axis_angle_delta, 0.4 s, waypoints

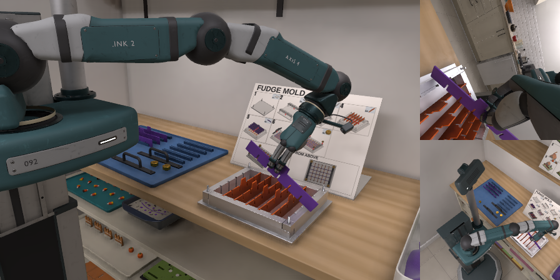R 299 479 983, -46 -5 -88, 6 -100 2, 0, tips 15 40 124, 24 54 125, 6 53 125. Base. Camera 647 -210 1309, -60 73 -33, 78 63 0

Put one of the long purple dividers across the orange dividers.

position: -3.1 -0.6 -3.4; rotation: 0.05 -0.01 1.00 2.7; thumb: 0.1 1.3 -0.5; index: -0.1 -0.6 -0.2; middle: 0.0 -0.7 -0.4
base: 0.0 0.0 0.0
